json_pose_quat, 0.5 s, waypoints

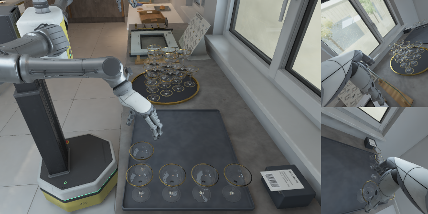R 362 -653 191, 0 1 -100, 66 -75 -1, 104, tips 9 -10 133, 25 112 135, 6 112 136, -11 113 131. L 516 347 385, 23 -21 -95, -71 63 -31, 104, tips 9 10 133, 25 -112 135, 6 -113 135, -11 -113 131. Base. Camera 227 -1237 704, 26 77 -58, 95 -32 0
{"right": {"position": [0.362, -0.653, 0.191], "rotation": [0.004, -0.936, -0.352, -0.003], "gripper": 0.104, "thumb": [0.009, -0.010, 0.133], "index": [0.025, 0.112, 0.135], "middle": [0.006, 0.112, 0.136], "ring": [-0.011, 0.113, 0.131]}, "left": {"position": [0.516, 0.347, 0.385], "rotation": [0.064, -0.404, 0.901, -0.144], "gripper": 0.104, "thumb": [0.009, 0.010, 0.133], "index": [0.025, -0.112, 0.135], "middle": [0.006, -0.113, 0.135], "ring": [-0.011, -0.113, 0.131]}, "base": [0.000, 0.000, 0.000]}

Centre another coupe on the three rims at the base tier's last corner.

{"right": {"position": [0.354, -0.679, 0.138], "rotation": [0.004, -0.945, -0.326, 0.000], "index": [0.025, 0.111, 0.135], "middle": [0.006, 0.113, 0.136]}, "left": {"position": [0.517, 0.347, 0.385], "middle": [0.007, -0.113, 0.135]}}
